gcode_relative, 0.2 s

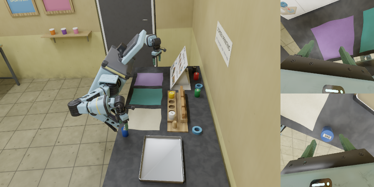R 212 -524 102, 0 0 -100, 63 -77 0, 76. L 414 294 181, 0 0 -100, -50 -87 0, 84. Base. Camera 533 -1540 1112, -14 80 -58, 99 11 -9

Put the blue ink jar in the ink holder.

T1 G91 G1 X-1.0 Y0.0 Z-5.8
